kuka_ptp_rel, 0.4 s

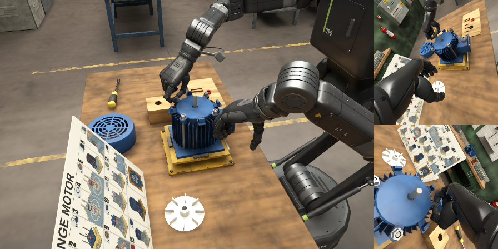R joints 82 16 -83 74 57 -60 28, 611 6 182, 8 -8 -99, 83 55 2, 2, tips 17 35 106, 19 59 109, 7 45 62, -10 43 56, -22 42 51. L joints 50 49 -24 95 82 -89 -28, 498 289 243, 0 0 -100, -57 82 0, 59, tips 15 -10 125, 21 -84 126, 4 -84 125, -13 -85 122, -28 -87 109. Torso joints 305. Base. Camera 719 756 702, -15 -76 -64, -98 20 -1

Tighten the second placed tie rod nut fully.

R: PTP_REL {A1 -0.08, A2 -0.31, A3 -0.12, A4 0.11, A5 -1.39, A6 -0.93, A7 2.70}
R: GRIP(0.3)
L: PTP_REL {A1 0.01, A2 -0.01, A3 -0.01, A4 -0.05, A5 0.00, A6 0.00, A7 -0.03}
L: GRIP(59.6)
